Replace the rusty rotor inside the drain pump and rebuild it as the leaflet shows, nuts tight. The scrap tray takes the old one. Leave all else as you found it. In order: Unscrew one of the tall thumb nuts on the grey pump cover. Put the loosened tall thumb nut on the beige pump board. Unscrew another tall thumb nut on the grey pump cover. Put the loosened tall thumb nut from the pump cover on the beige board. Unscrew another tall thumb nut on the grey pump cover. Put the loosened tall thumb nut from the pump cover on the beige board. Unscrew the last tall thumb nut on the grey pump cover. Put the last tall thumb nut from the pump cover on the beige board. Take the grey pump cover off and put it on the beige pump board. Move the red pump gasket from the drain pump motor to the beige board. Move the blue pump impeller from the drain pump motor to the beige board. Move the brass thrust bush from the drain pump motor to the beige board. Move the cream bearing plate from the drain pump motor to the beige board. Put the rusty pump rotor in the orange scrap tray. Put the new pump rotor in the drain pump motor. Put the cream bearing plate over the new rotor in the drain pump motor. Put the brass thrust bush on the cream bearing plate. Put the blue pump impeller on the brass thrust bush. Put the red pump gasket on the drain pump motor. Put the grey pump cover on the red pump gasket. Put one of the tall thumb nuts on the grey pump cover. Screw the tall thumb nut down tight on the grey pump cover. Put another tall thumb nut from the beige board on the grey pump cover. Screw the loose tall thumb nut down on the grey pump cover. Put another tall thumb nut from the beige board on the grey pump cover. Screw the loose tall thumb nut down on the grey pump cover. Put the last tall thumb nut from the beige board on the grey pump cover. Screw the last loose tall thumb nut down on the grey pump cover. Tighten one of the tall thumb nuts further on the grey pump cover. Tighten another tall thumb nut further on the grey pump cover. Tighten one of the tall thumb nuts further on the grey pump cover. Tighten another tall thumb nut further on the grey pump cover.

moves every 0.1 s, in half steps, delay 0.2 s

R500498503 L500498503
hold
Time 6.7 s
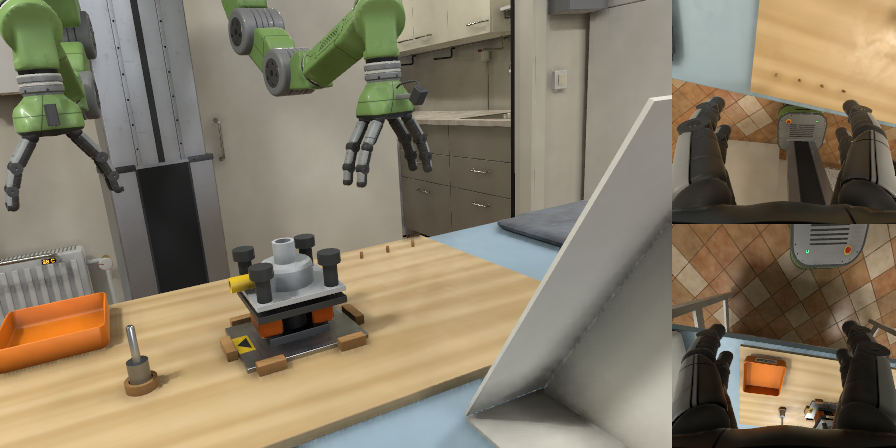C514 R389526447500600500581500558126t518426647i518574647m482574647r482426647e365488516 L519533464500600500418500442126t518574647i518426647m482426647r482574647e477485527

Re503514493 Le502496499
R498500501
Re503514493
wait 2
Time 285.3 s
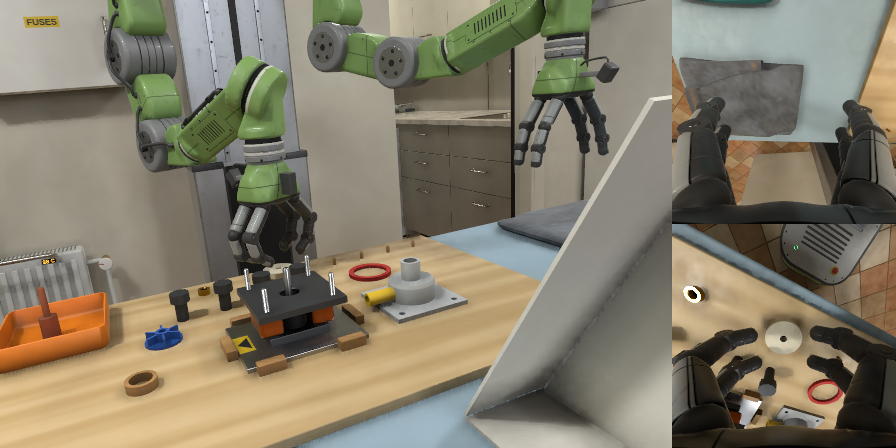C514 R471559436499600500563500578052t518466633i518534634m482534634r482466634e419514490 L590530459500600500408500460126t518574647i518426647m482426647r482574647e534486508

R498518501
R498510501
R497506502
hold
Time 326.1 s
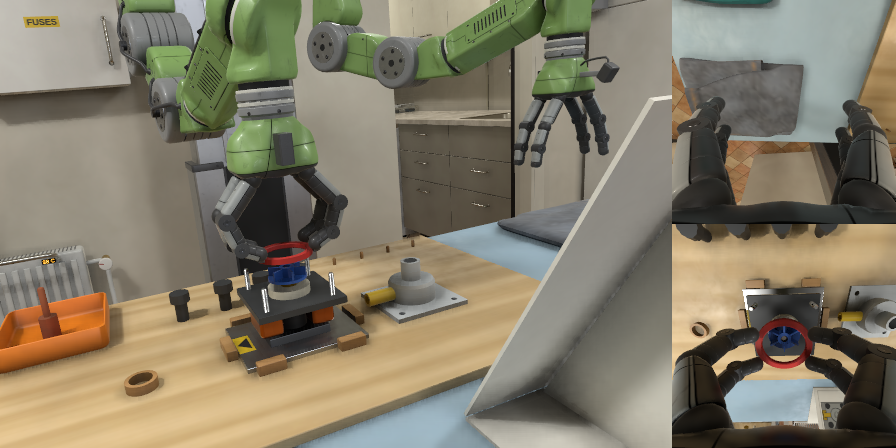C514 R480541385500600500591500541048t518468633i518532632m482532632r482468631e442499449 L590530459500600500408500460126t518574647i518426647m482426647r482574647e534486509

R497502502
hold
hold
hold
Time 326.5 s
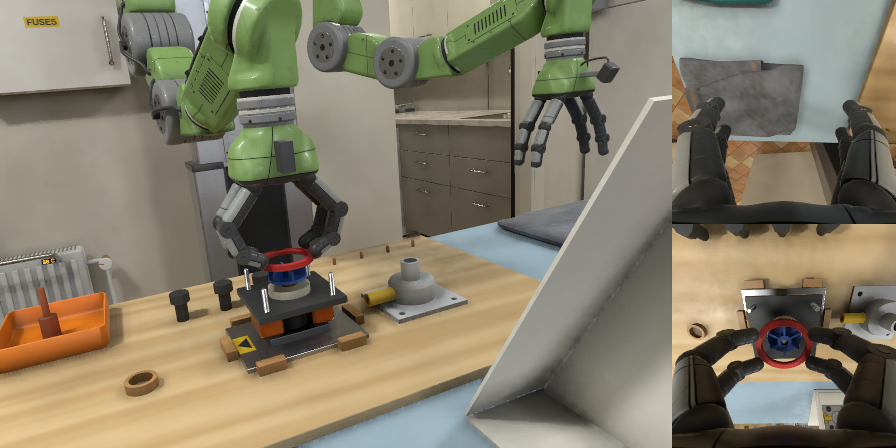C514 R480541385500600500591500541048t518468633i518532632m482532632r482469631e442499449 L590531459500600500408500460126t518574647i518426647m482426647r482574647e534486509

R498500501
R498504501
R498506501
R498508501
R497510502
R498510504
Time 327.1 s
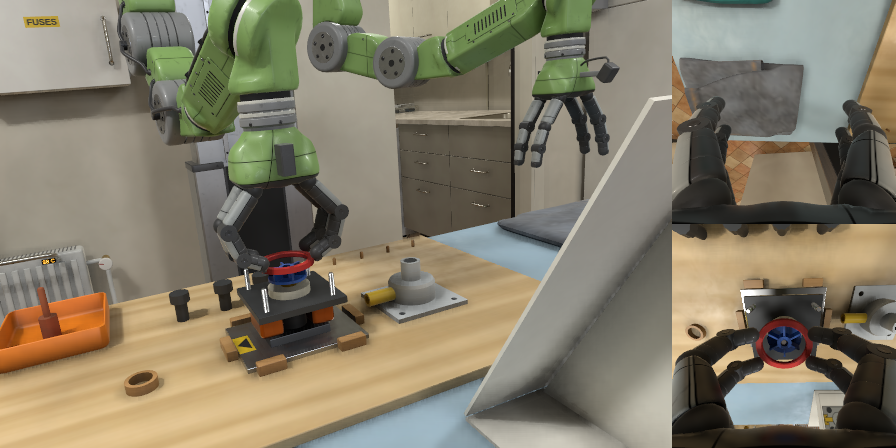C514 R480543385500600500591500541048t518468633i518532632m482532632r482469631e442500449 L590531459500600500408500460126t518574647i518426647m482426647r482574647e534486509

R498512501
R498516501
R498520501
R497522502
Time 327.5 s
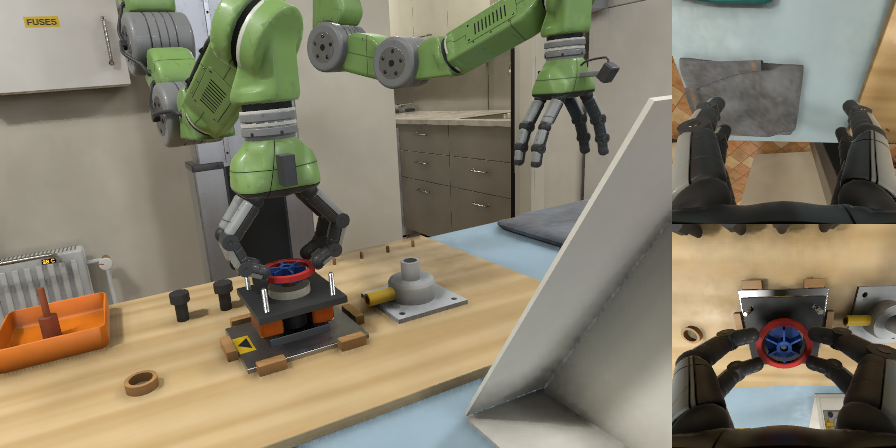C514 R480546385500600500591500541048t518468633i518532632m482532632r482468631e442501450 L590530459500600500408500460126t518574647i518426647m482426647r482574647e534486509

R498518501
R497512502
R497504502
hold
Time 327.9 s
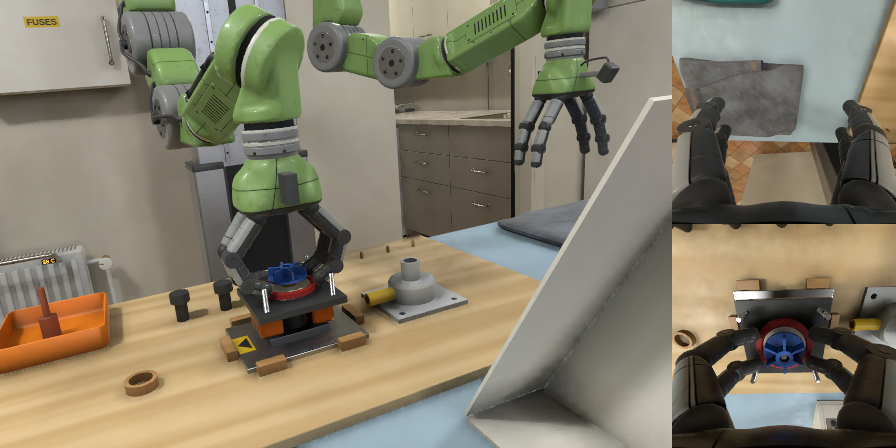C514 R480550385500600500591500541048t518468633i518532632m482532632r482468631e441501450 L590531459500600500408500460126t518574647i518426647m482426647r482574647e534486509

hold
Rt500505498i500492498m500493498r500507498
Rt500501500i500499500m500499500r500501500
Rt500499501i500501502m500501502r500499502
Rt500498503i500502503m500502503r500498503
Rt500497503i500503504m500503504r500497504
R498500501t500497505i500503505m500503505r500497505
Rt500497504i500503505m500504506r500497505
Ri500503504r500498503
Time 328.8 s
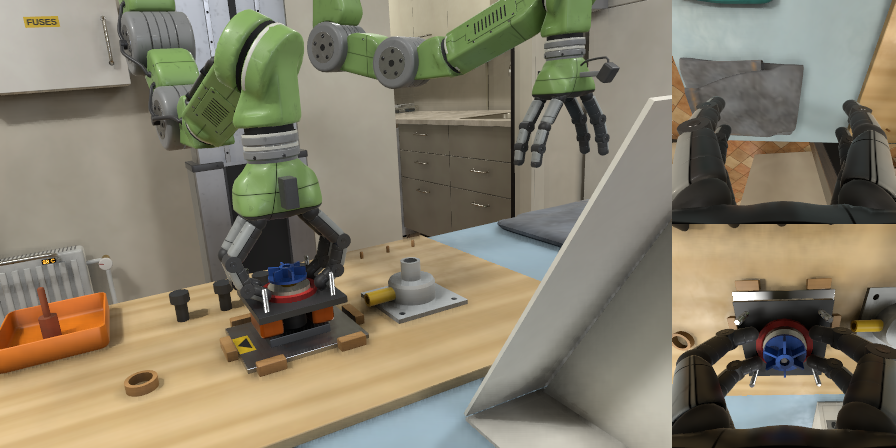C514 R480551385500600500591500541053t518466636i518535635m482534635r482466635e441502451 L590531459500600500408500460126t518574647i518426647m482426647r482574647e534486509

Rt500497501i500504503m500504504
Rm500505503
Rt500499499i500504502m500506503
Rt500499500
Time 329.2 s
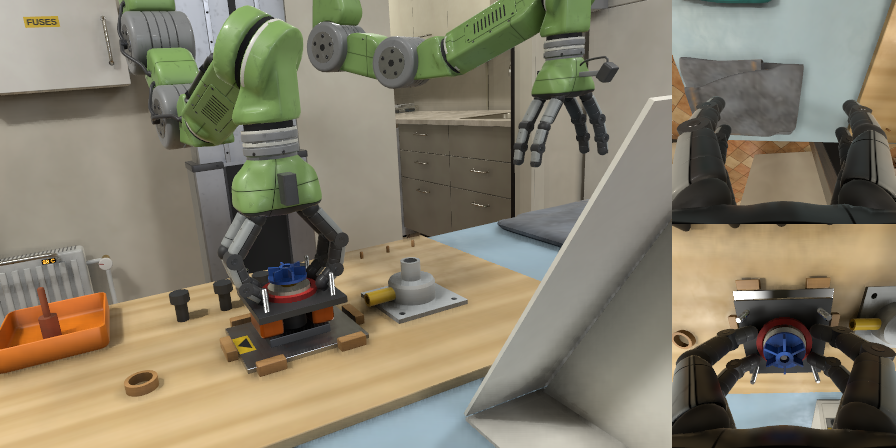C514 R480550385500600500591500541056t518464639i518536639m482535639r482463639e441501450 L590530460500600500408500460126t518574647i518426647m482426647r482574647e534486508

Rt500499501m500506502
R500506503m500507502
R500502503t500500501
R498496504t500500501i500503501m500507501
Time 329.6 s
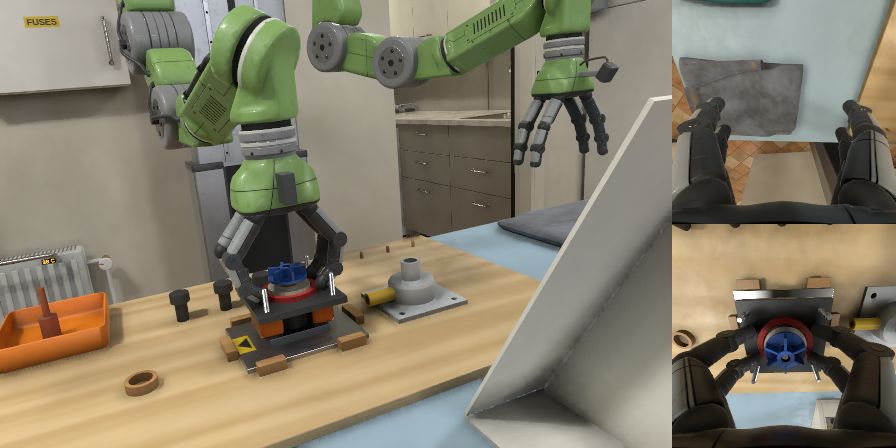C514 R480549385501600500591499541058t518462639i518537640m482535640r482463639e441501450 L590530459500600500408500460126t518574647i518426647m482426647r482574647e534486508

R498484504
R498466504i500499499
R497454502i500499498m500498498r500499500
R498452501t500500499m500497498
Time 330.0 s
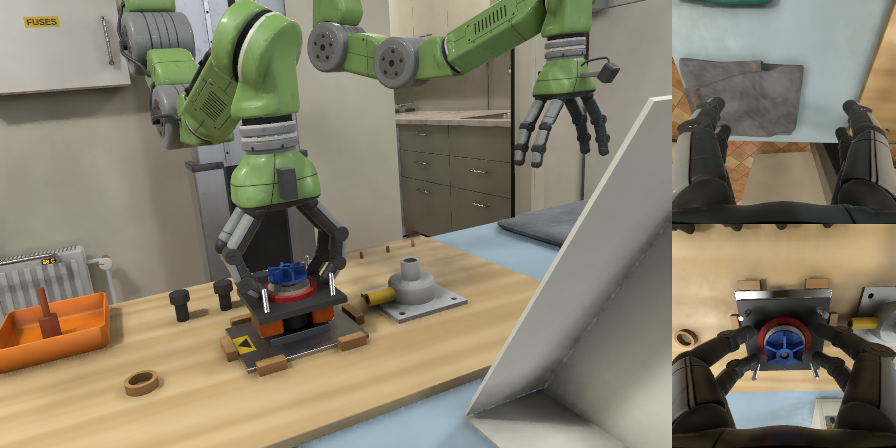C514 R480546385500600500591500541061t518462640i518539641m482542641r482463639e441501450 L591531459500600500408500460126t518574647i518426647m482426647r482574647e534486509

R498464501t500499499m500497498
hold
hold
hold
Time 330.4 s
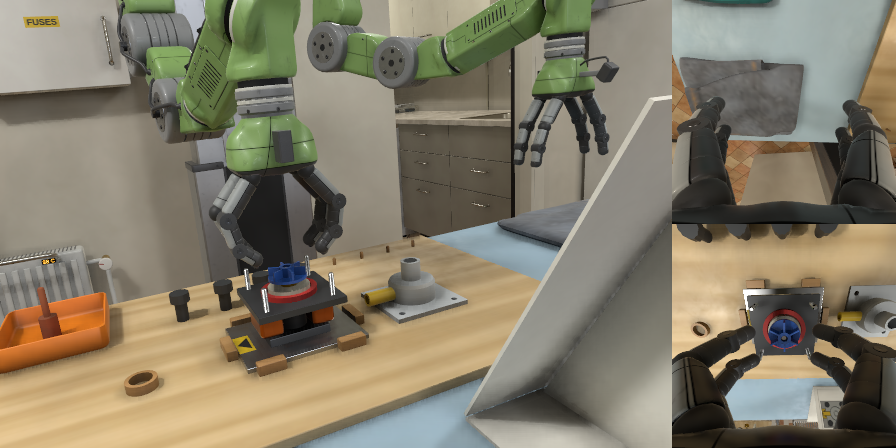C514 R480539386500600500591500541060t518462639i518538639m482539639r482463639e442499449 L590530459500600500408500460126t518574647i518426647m482426647r482574647e534486509

R498498501
Rt500498501i500502501m500502501r500497502
Rt500490506i500510506m500510506r500489506
Rt500477508i500523508m500523508r500480508
Rt500470506i500526507m500526507r500474507
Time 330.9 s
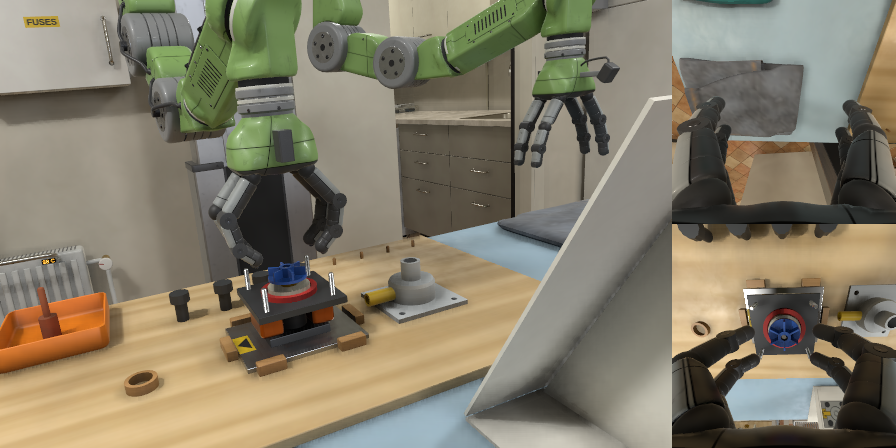C514 R480539385500600500591500541063t518460640i518539640m482539640r482461640e442499449 L590530459500600500408500460126t518574647i518426647m482426647r482574647e534486509

Rt500479502i500524502m500523502r500477503
Rt500489500i500515500m500515500r500483500
Rt500494499i500508499
hold
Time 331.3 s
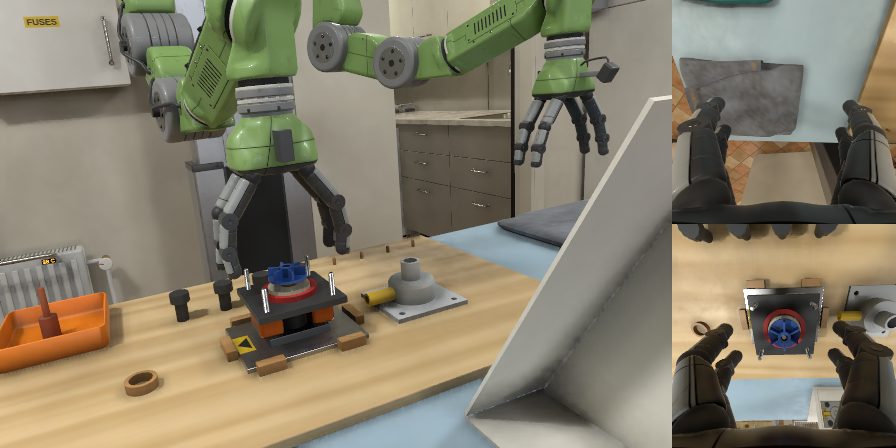C514 R480539385500600500591500541123t518430647i518569647m482569647r482432647e442499449 L590531459500600500408500460126t518574647i518426647m482426647r482574647e534486509

hold
R513492508500482500500t500502500i500499500m500499500r500501500
R532488517500460500500t500512500i500493500m500493500r500507500
R550490526500438500500t500513500i500488500m500488500r500512500
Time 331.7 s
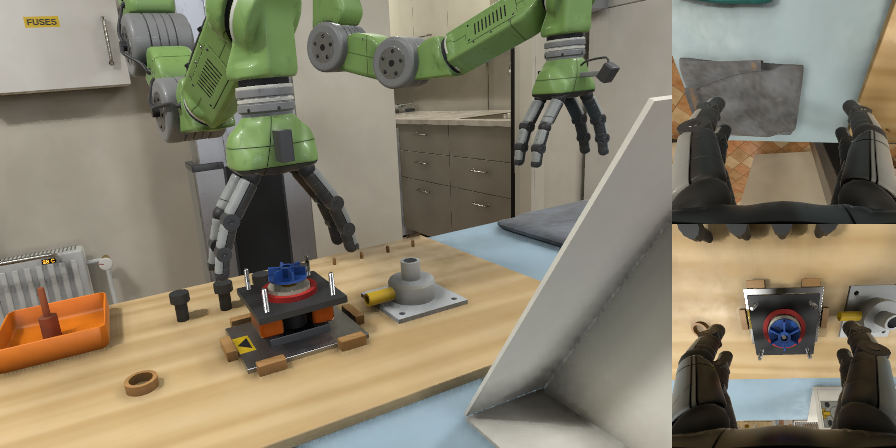C514 R481539385500600500591500542126t518426646i518574647m482574647r482426647e443498449 L590530459500600500408500460126t518574647i518426647m482426647r482574647e534486509

R566496531500418500500t500511500i500489500r500511500
R578498538500404500500t500507500i500489500m500490500r500511500
R583498541499396498500t500505500i500489500m500490500r500511500
R578506540499402498500t500504500i500489500m500490500r500511500
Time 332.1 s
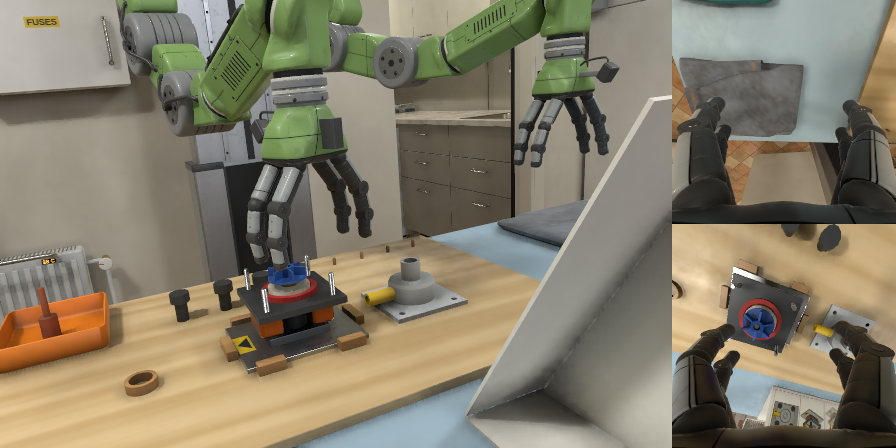C514 R493538391499600500557501582106t518440647i518562647m482562647r482438647e450495450 L590530459500600500408500460126t518574647i518426647m482426647r482574647e534486509

R567518536500414500500t500505500i500489500m500490500r500511500
R556528531502428499500t500506500i500489500m500490500r500511500
R546534524500442497500t500507500i500490500m500490500r500510500
R533530518500456497500t500508500i500496500m500496500r500504500
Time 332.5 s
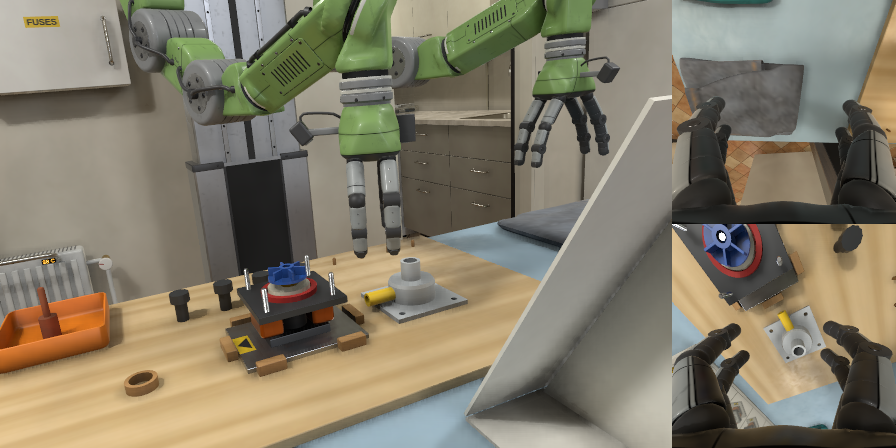C514 R510540399499600500489500599087t518446647i518549647m482551647r482451647e457493452 L591531459500600500408500460126t518574647i518426647m482426647r482574647e534486509

R522518514499470498500t500508500i500497500m500496500r500503500
R507508507499484498500t500498500m500499500
R500502503t500506500i500483498m500483498r500517498
Rt500500499i500499500m500499500r500501500
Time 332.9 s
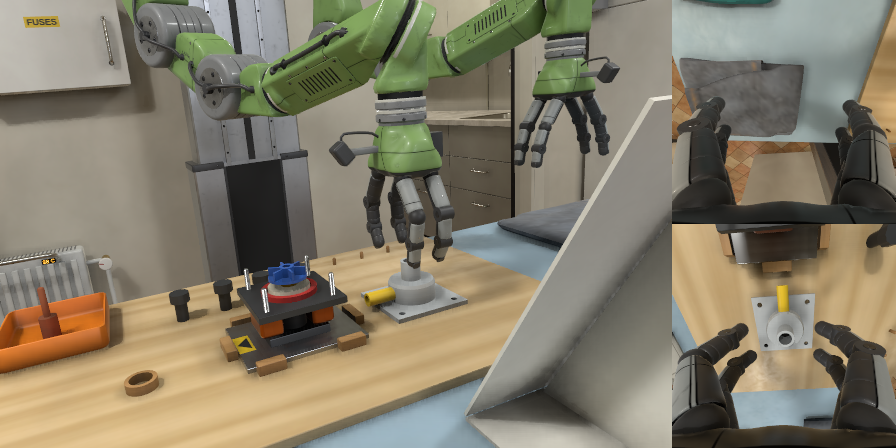C514 R518546403499600500460500591071t518455647i518542647m482544647r482458647e460492453 L591531459500600500408500460126t518574647i518426647m482426647r482574647e534486509

Rt500504500m500500499r500498500
R497502502t500502500m500506500
R497514502499502498500t500503500
R498528504
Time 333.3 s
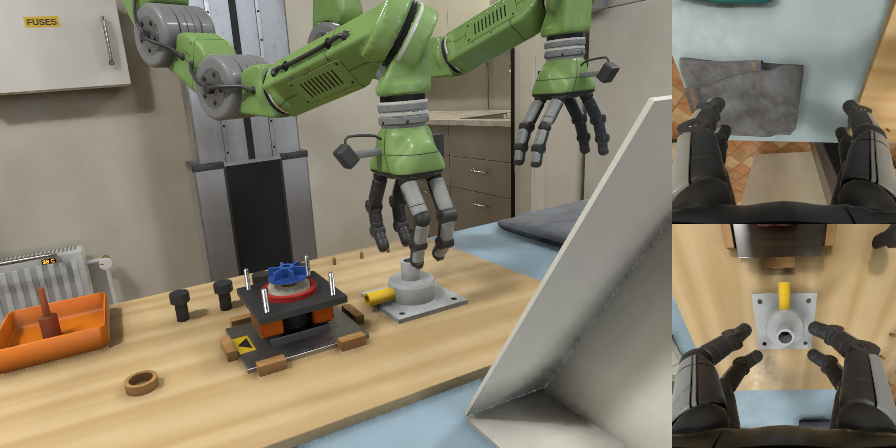C514 R518546402500600500459500591066t518456646i518539647m482540647r482461647e460492453 L591531459500600500408500460126t518574647i518426647m482426647r482574647e534486509

R498532504500502500500
R498532501
R497530500
R497526502
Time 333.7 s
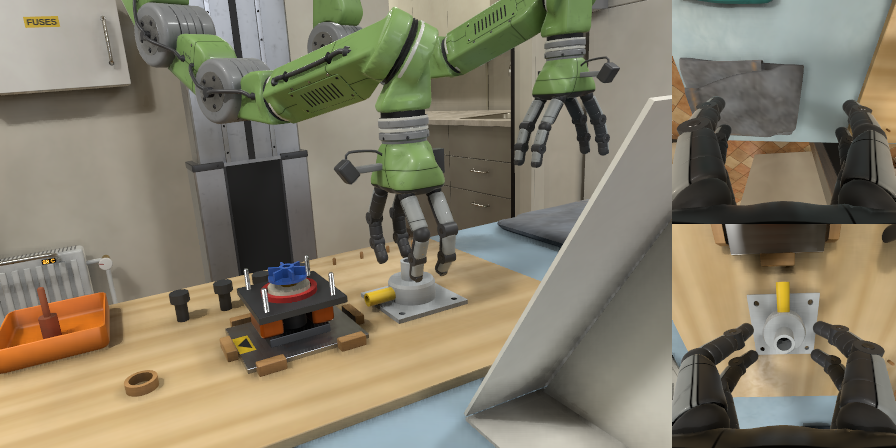C514 R518552403500600500460500592066t518459646i518541647m482541646r482459647e460493454 L591531459500600500408500460126t518574647i518426647m482426647r482574647e534486509

R497518502
R497514502
R497510502
R498504501
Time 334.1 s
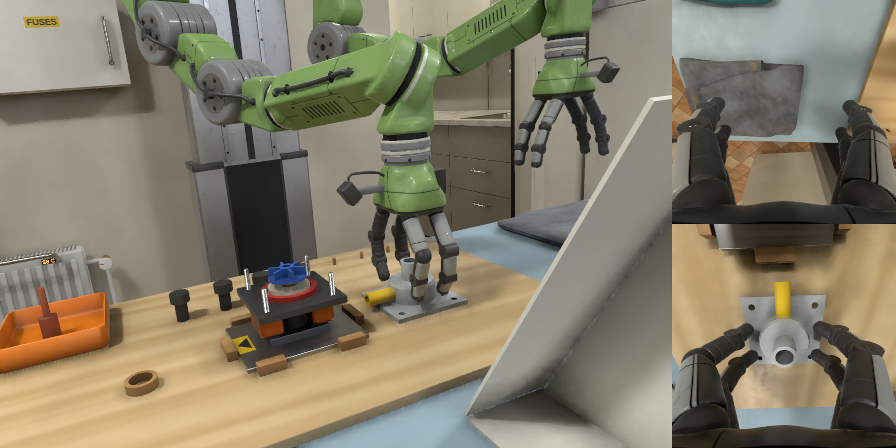C514 R518558403500600500460500592066t518459646i518541647m482541646r482459647e460494454 L591531459500600500408500460126t518574647i518426647m482426647r482574647e534486509

R497502500
hold
R497498502
hold
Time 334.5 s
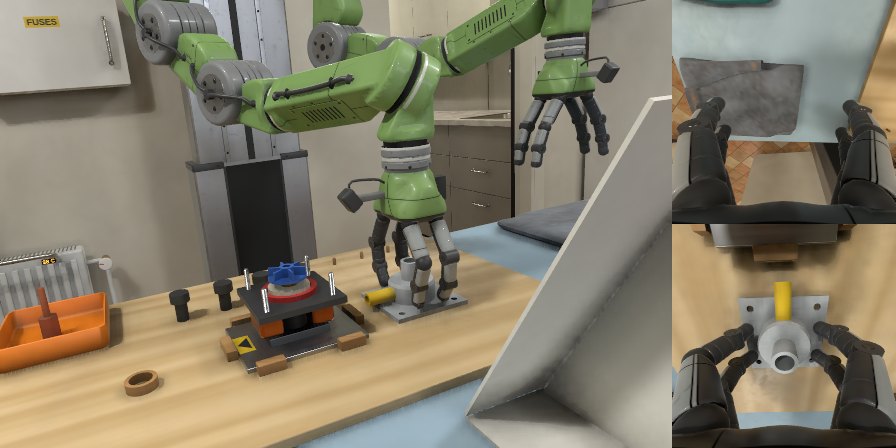C514 R518559403500600500460500592066t518459646i518541647m482541646r482459647e460494454 L591531459500600500408500460126t518574647i518426647m482426647r482574647e534486509

Rt500503500i500497500m500497500r500503500
Rt500505500i500495500m500495500r500505500
Rt500505500
Rt500505500i500495500m500495500r500505500
Rt500505500i500495500m500495500r500505500
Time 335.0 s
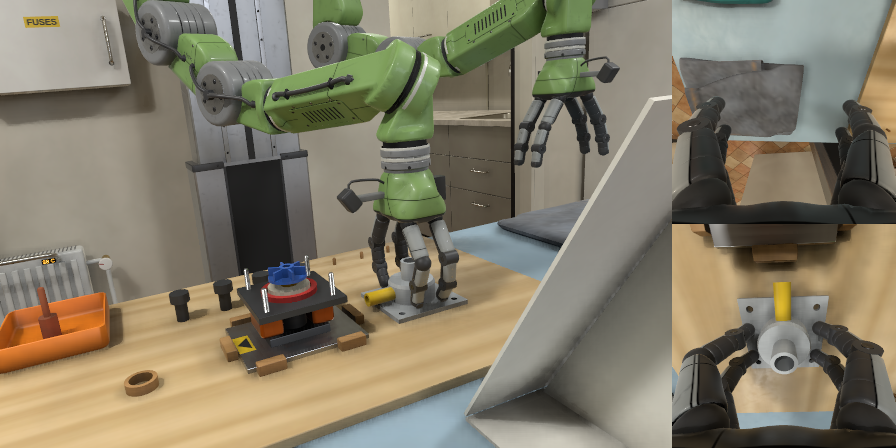C514 R518559403500600500460500592060t518462646i518538647m482538646r482462647e460494454 L591531459500600500408500460126t518574647i518426647m482426647r482574647e534486509

Rt500505500i500495500m500495500r500505500
Rt500505500i500495500m500495500r500505500
Rt500505500i500494500m500495500r500505500
Rt500499500i500499500m500495500r500506500
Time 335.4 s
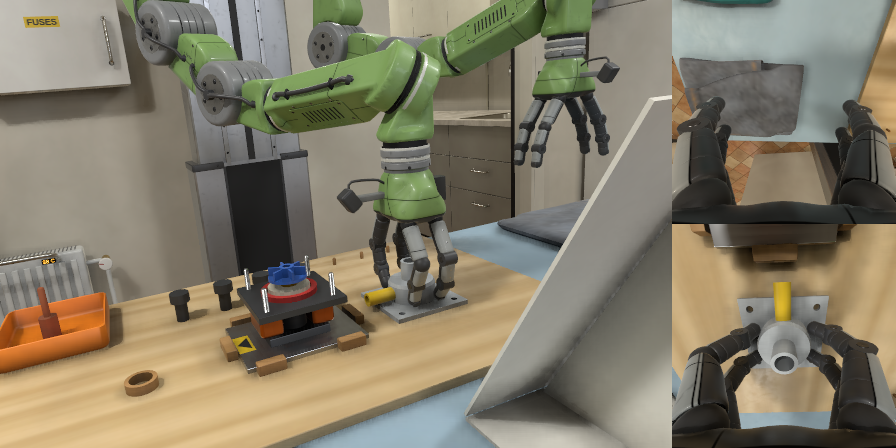C514 R518559403500600500460500592049t518468646i518533647m482533646r482467647e460494454 L591531459500600500408500460126t518574647i518426647m482426647r482574647e534486509

Rt500501500i500498500m500499500r500502500
Rt500510498i500485496m500487497r500513496
Rt500520494i500473491m500475492r500525491
Rt500525491i500465486m500466487r500534486
Rt500523492
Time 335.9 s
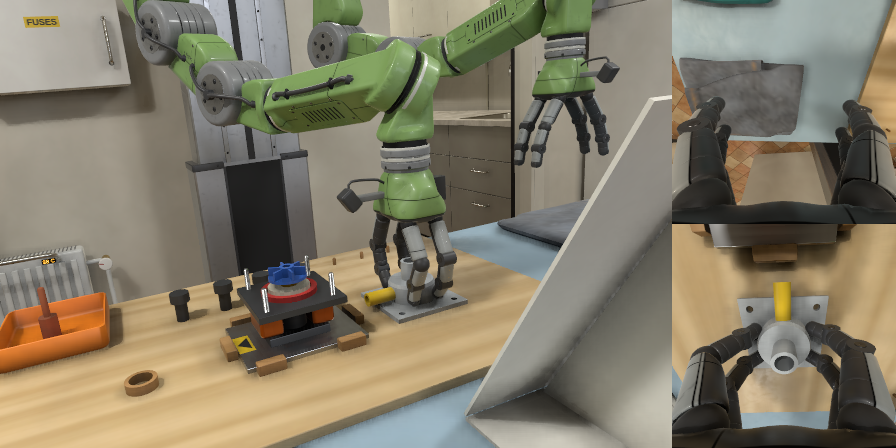C514 R518559403500600500460500592045t518470647i518531647m482530646r482471647e460494454 L591531459500600500408500460126t518574647i518426647m482426647r482574647e534486509

Rr500532488
hold
R497494500m500468488
R497492500
R497488502
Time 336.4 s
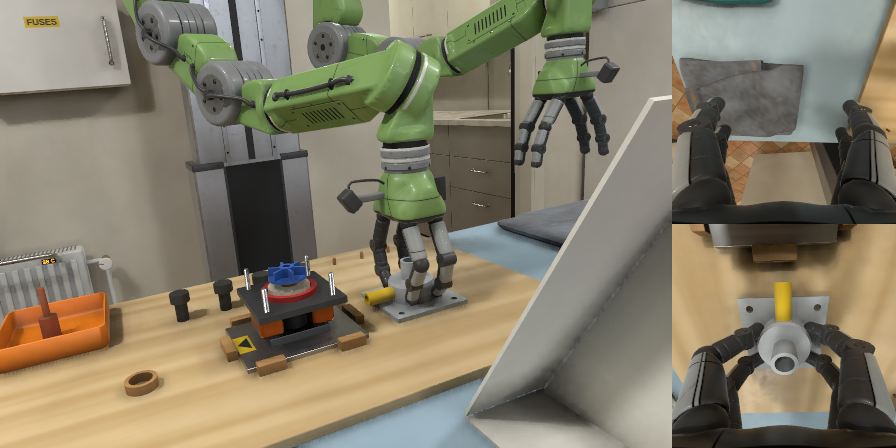C514 R518559403500600500460500592042t519471646i518530646m482529646r482472646e460494454 L591531459500600500408500460126t518574647i518426647m482426647r482574647e534486509

R497484502
R498478501
R496472501
R488466496
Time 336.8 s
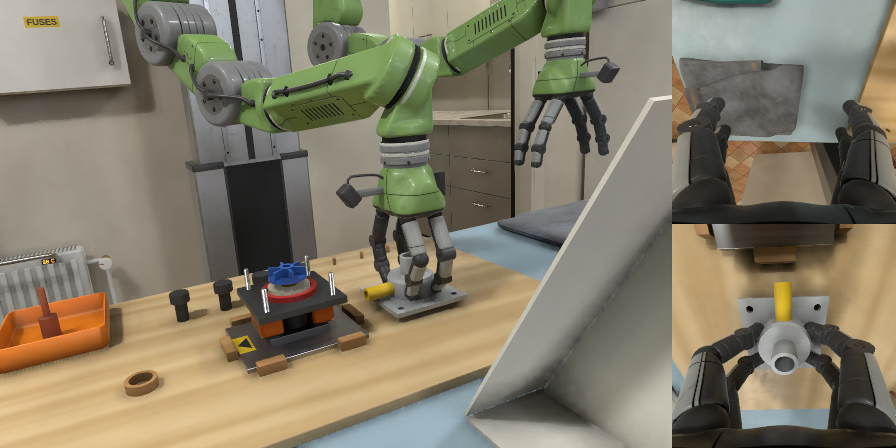C514 R518557403500600500460500592042t519471646i518530646m482529646r482472646e460494454 L591531459500600500408500460126t518574647i518426647m482426647r482574647e534486509

R476458490
R461442483
R447430477
R428430471
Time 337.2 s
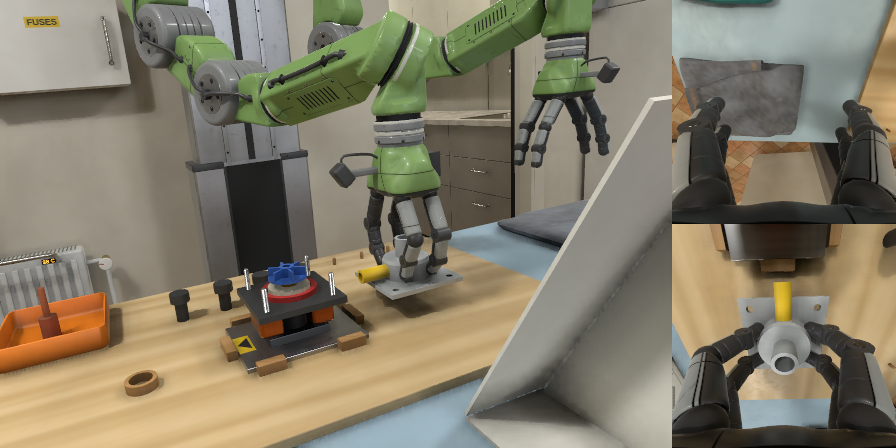C514 R514549401500600500460500592042t519472646i518530646m482529646r482472646e457494454 L591531459500600500408500460126t518574647i518426647m482426647r482574647e534486509

R412442462
R409466459
R413488461501498502500
R424498466
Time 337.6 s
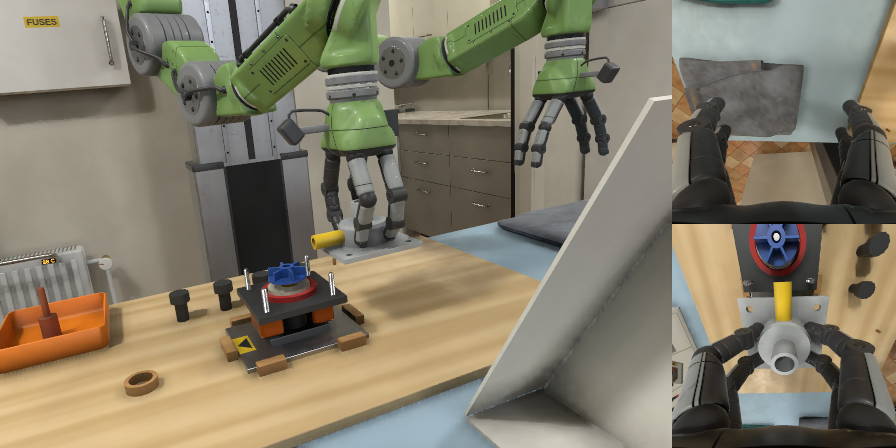C514 R499535394501600499460501592042t519472646i518530646m482529646r482472646e449494451 L590531459500600500408500460126t518574647i518426647m482426647r482574647e534486509

R436498469
R452500478
R465502485
R481508494
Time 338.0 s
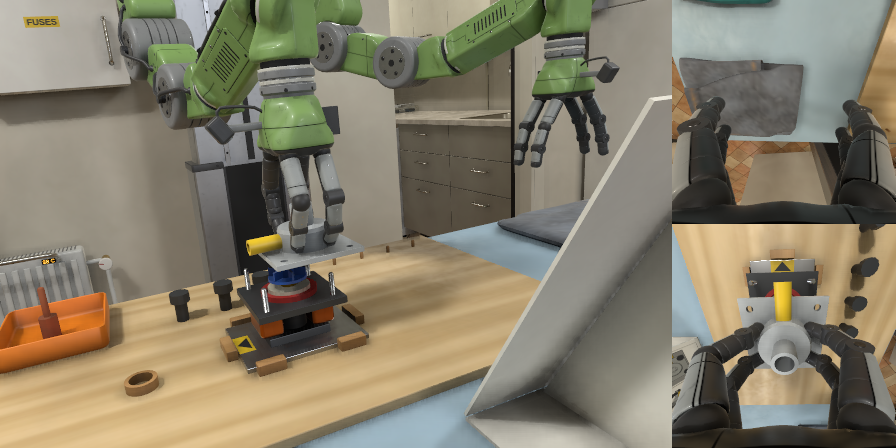C514 R483535386500600500459500591042t519472646i518530646m482529646r482472646e443494449 L590531459500600500408500460126t518574647i518426647m482426647r482574647e534486509

R493510500
R497508502
R498504501
R498502501
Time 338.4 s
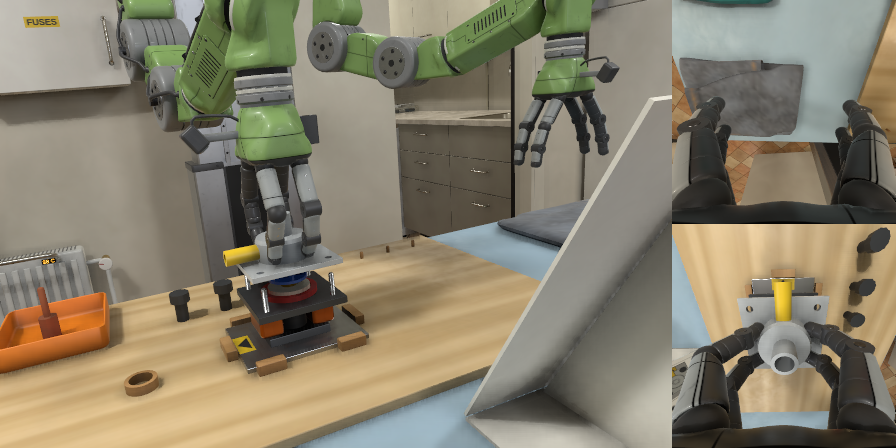C514 R480537385500600500459500591042t519472646i518530646m482529646r482472646e442495449 L590530459500600500408500460126t518574647i518426647m482426647r482574647e534486509

hold
hold
R500498503
R501500504i501467488m501468488r501531489
R500502503i501467488m501468488r501531489
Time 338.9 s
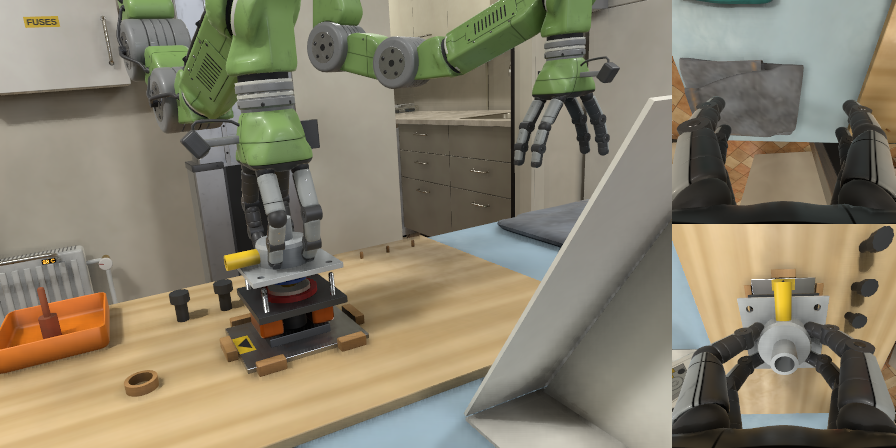C514 R480538385500600500459500591042t519472646i518530646m482529646r482472646e442495449 L590531459500600500408500460126t518574647i518426647m482426647r482574647e534486509

R498504501i501467488m501468488r501531489
R498504501i501467487m501468487r501531488
R497506502i501467487m501468487r501531488
R497508502i501467488m501468488r501531489
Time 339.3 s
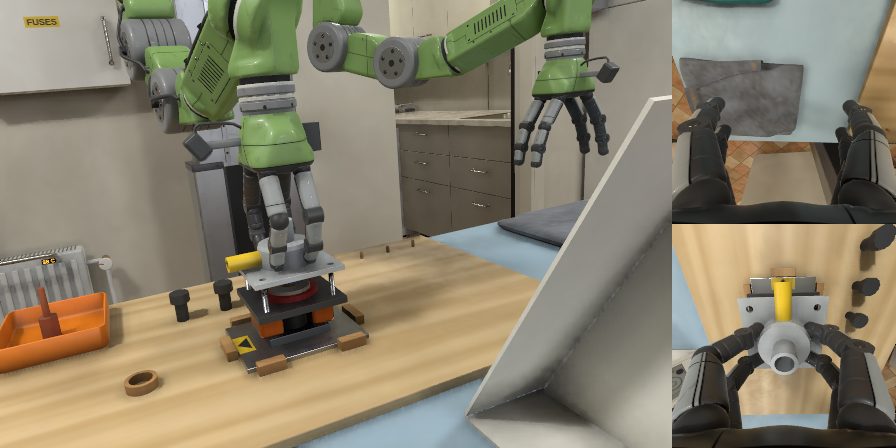C514 R481539385500600500459500591042t519471646i518530646m482529646r482472646e442495449 L590531459500600500408500460126t518574647i518426647m482426647r482574647e534486509

R498508501i501467488m501468488r501531489
R498504501i501467488m501468488r501531489
Ri501467488m501468488r501531489
Ri502467488m502469488r502531489
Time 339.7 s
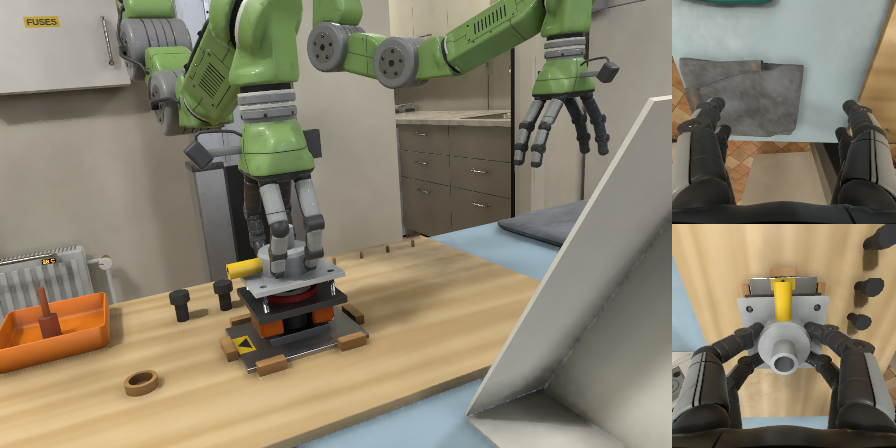C514 R481541385500600500459500591042t519471646i518530646m482529646r482472646e442496450 L590530459500600500408500460126t518574647i518426647m482426647r482574647e534486509

Ri502467488m502469488r502531489
Ri502467488m502468488r502531489
R500504503i502467488m502468488r502531489
R500508503i502467488m502468488r502531489
R498510501i502467488m502469488r502531489
R497512502i502467488m502469488r502531489
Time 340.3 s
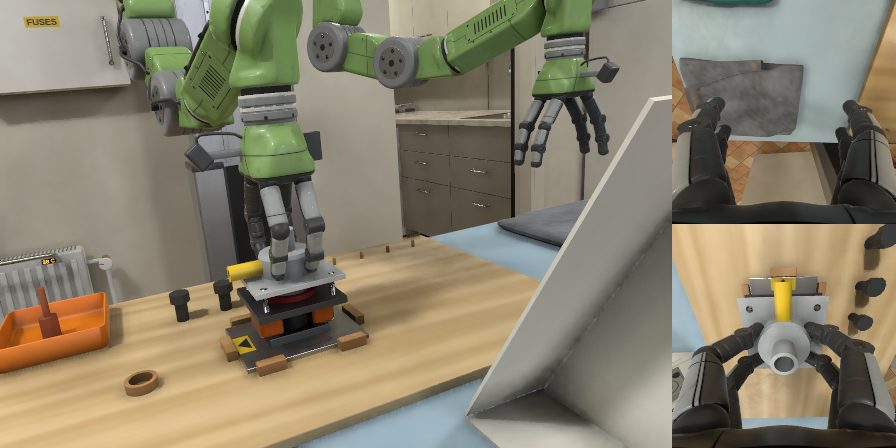C514 R481542385500600500459500591042t519471646i518529646m482529646r482472646e442497450 L590531459500600500408500460126t518574647i518426647m482426647r482574647e534486509

R497510502i502467488m502468488r502531489
R497504502i502467488m502468488r502531489
Ri502467488m502468488r502531489
Ri502467488m502468488r502531489
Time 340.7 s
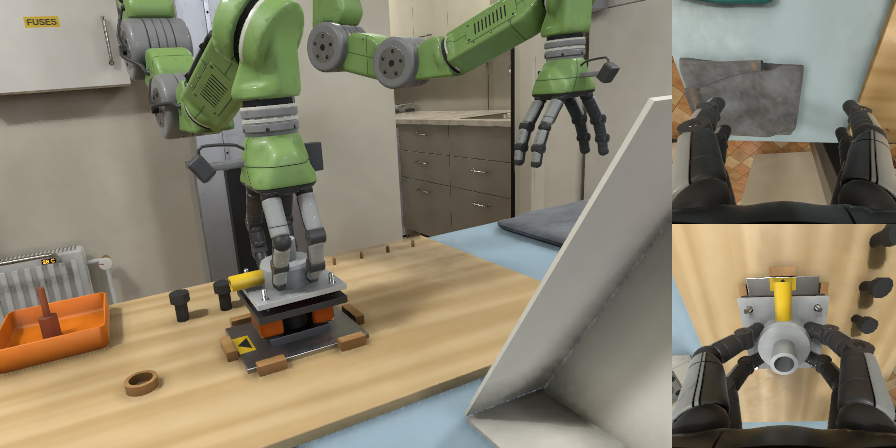C514 R481544385500600500459500591042t519471646i518529646m482529646r482472646e442497450 L590531459500600500408500460126t518574647i518426647m482426647r482574647e534486509

Ri502467488m502468488r502531489
R498500501i502467488m502468488r502531489
Ri502467488m502468488r502531489
Rt499517495i502474492m502476492r502524492
Rt500506498i501491498m501491498r501509498
Rt500499500i500501500m500501500r500499500
Rt500499500i500501500m500501500r500499500
Rt500498500i500501500m500501500r500499500
Rt500498500i500502500m500502500r500498500
